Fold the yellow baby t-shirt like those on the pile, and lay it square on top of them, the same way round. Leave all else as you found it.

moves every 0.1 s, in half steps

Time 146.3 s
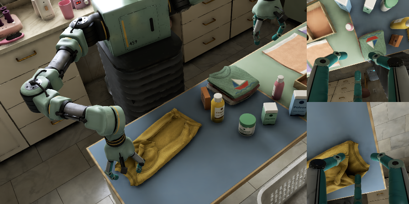C544 R451709390500600500403500526072t500456647i538522647m462522647e390650425 L581659485500600500430500428060t500538647i533481647m467481647e594616552

R499506503
R497512503
R497516503
R495518504
R497518503
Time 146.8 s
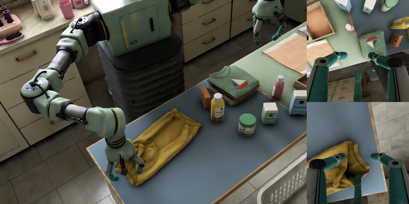C544 R451711390500600500403500526072t500456647i538522647m462522647e389651425 L581659485500600500430500428060t500538647i533481647m467481647e594616552

R497518503
R497520503
R497520503
R495520504
R496516501
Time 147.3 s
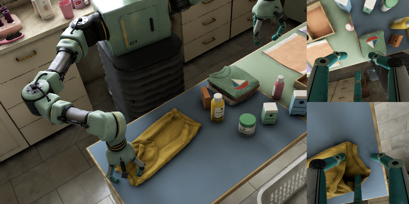C544 R451716390500600500403500526072t500456647i538522647m462522647e389654425 L581659485500600500430500428060t500538647i533481647m467481647e594616552

R496512501
hold
R497506503i500499500
Rt500507499i491495498m509495499
R499506504t500514497i483490495m517490496
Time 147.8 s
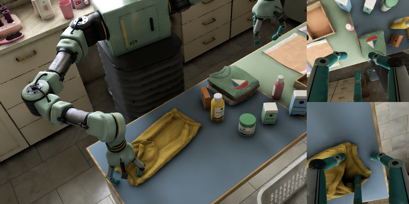C544 R451717390501600500403501526069t500457646i536521646m463521646e389655426 L581658485500600500430500428060t500538647i533481647m467481647e594616552

Rt500519496i478487493m522487493
R499504504t500517496i482489494m519489494
R500502506t500510499i490494498m510494498
Ri498499501m503498501
R502500506t500498502i504503503m496502503
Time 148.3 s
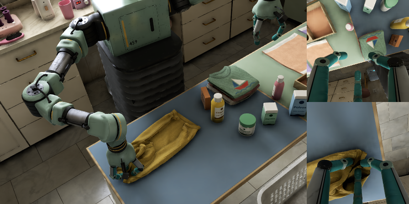C544 R451717391501600500403501526020t500478642i514508641m486508641e389655425 L581659485500600500430500428060t500538647i533481647m467481647e594616552

Rt500493503i510506504m490505504
R502500506t500490504i513508505m487507505
Rt500491504i509505504m492505503
R502502506t500492504m496503502
R502504506t500495503m499501501
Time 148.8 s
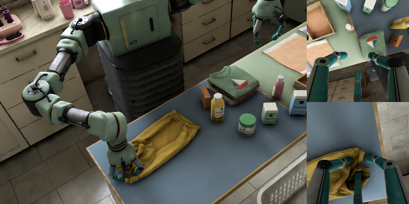C544 R451717391501600500403501526042t500473645i526515647m475515646e389655425 L581658485500600500430500428060t500538647i533481647m467481647e594616552

R502504506t500503500i492495498m507496498
R502504506t500510497i484490494m516491494
R503506508t500514494i479488490m521488490
Rt500513495i484491492m516490492
Rt500506499i494497498m506496498
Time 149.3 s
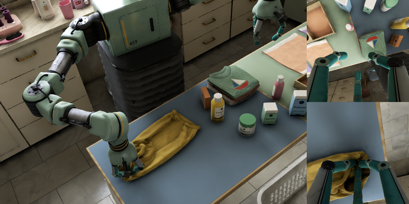C544 R452718392501600500403501526006t500486641i509504639m492504639e389655425 L581659485500600500430500428060t500538647i533481647m467481647e594616552

Rt500499503i501501503m499501503
Rt500497504i503503504m497503504
Rt500496503i503503503
R499500503t500497503i503502503m497502503
Ri503502502
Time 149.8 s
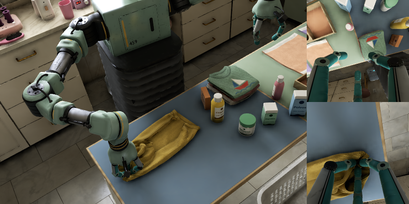C544 R452717392501600500403501526012t500487644i512507644m488507644e389655425 L581658485500600500430500428060t500538647i533481647m467481647e594616552

Rt500496503m498501502
Ri502501501
Rm499501501
Ri502501501
hold
Rt500500501i496497499m504497498
Rt500508497i486492493m514492492
Rt500515492i477487485m522487484
Rt500517491i478487484m522487484
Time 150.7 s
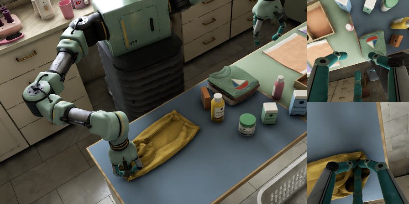C544 R452717392501600500403501526002t500491643i507504642m492504643e389655425 L581659485500600500430500428060t500538647i533481647m467481647e594616552

Rt500516491
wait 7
R499498503499500503500
R499494503
R499486503497500503500
R499480504495500504500
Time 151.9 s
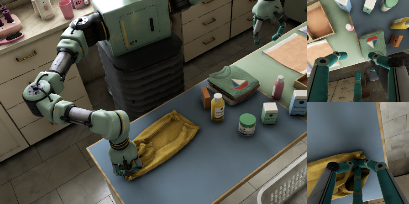C544 R452717392499600499403499526002t500491643i507504643m492504643e390654425 L581659485500600500430500428060t500538647i533481647m467481647e594616552

R502472506495500504500e511488496
R504466507494500506500e515484495
R508462510494500506500m522488484e515482495
R508458510492500509500e520476496
R510456511492500509500
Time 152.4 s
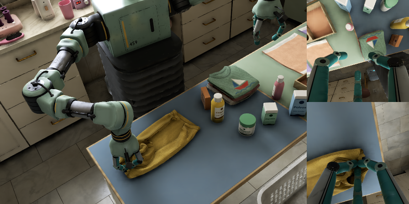C544 R453710393495600495403496526002t500491643i507503643m492504643e391651425 L581658485500600500430500428060t500538647i533481647m467481647e593616552

R511458513491500509500
R511460515491500509500
R511460515491500509500
R514462516492500509500
R516464518492502509500
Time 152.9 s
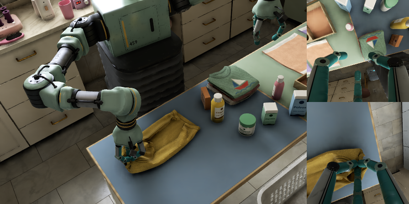C544 R456702396488599489404492526001t500491643i507503643m492504643e395645424 L581659485500600500430500428060t500538647i533481647m467481647e594616552

R518464521492502509500
R520464523491500509500
R521464525491500509500
R523466526491500509500
R524468528492500509500
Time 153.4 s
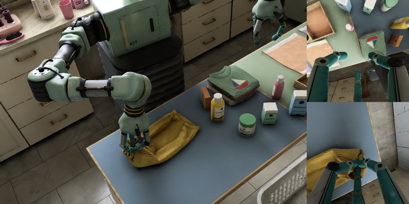C544 R460696400482597482405487527001t500491643i507503643m492504643e400638424 L581659485500600500430500428060t500538647i533481647m467481647e594616552

R526470527492500509500
R526472527492500509500
R527476529490502508500
R527478529490502508500
R525482530491502509500
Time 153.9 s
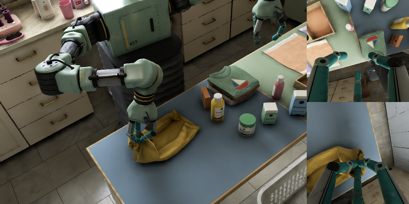C544 R465691405476594477406484529001t500491643i507503643m492504643e408633424 L581659485500600500430500428060t500538647i533481647m467481647e594616552

R527482529492500509500
R527484529492500509500
R527484531492500509500
R527486531491500509500
R527486531491500509500
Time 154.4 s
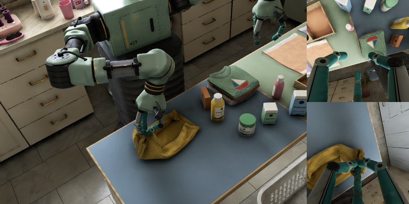C544 R471688411470591471407479530001t500491643i507503643m492504643e417629425 L581659485500600500430500428060t500538647i533481647m467481647e594616552

R529488530492500507500
R527492529492500507500
R524492528494500506500
R521494525494500506500
R518494521496500506500e539486510
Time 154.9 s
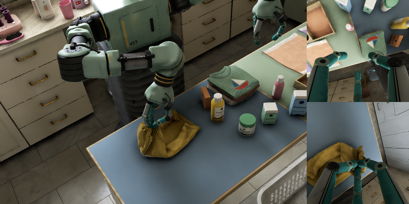C544 R476687416466588467408476531001t500491643i507503643m492504643e426625427 L581659485500600500430500428060t500538647i533481647m467481647e594616552

R514496516e532488508
R510498511497500503500
R504498507
hold
hold
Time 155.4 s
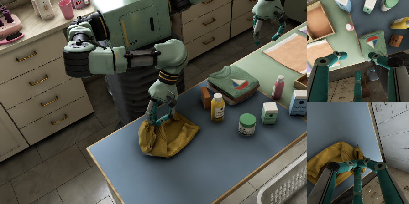C544 R478687418464587465409475532001t500491643i507503643m492504643e431623429 L581659485500600500430500428060t500538647i533481647m467481647e594616552

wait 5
R499498504498500501500
R503498508497500503500
R508500512494500506500
R511502515491500509500
R516504518487500511500
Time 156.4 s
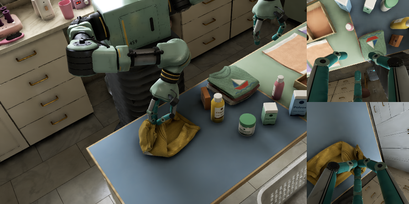C544 R480687419462585463409473532001t500491643i507503643m492504643e434623430 L581659485500600500430500428060t500538647i533481647m467481647e594616552

R518506521485500513500
R520506523485500513500e566488526
R520508523484500516500e570486532
R520510523484500516500
R518510521484500516500
